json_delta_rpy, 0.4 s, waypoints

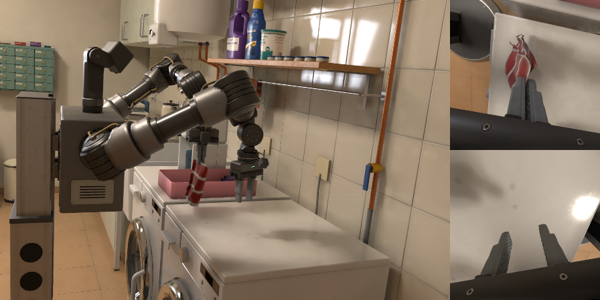R 514 -177 974, 0 0 -100, -90 -43 -1, 40. L 434 60 1038, 0 0 -100, 100 0 0, 3. Base. Camera -46 -1429 1375, 35 92 -18, 94 -34 8

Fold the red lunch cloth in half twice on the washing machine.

{"right": {"position": {"x": 0.2, "y": -0.1, "z": -0.2}}, "left": {"position": {"x": -1.6, "y": 0.6, "z": 3.8}, "rotation": {"roll": 0.1, "pitch": 0.3, "yaw": 0.3}, "grip": 0.02}}
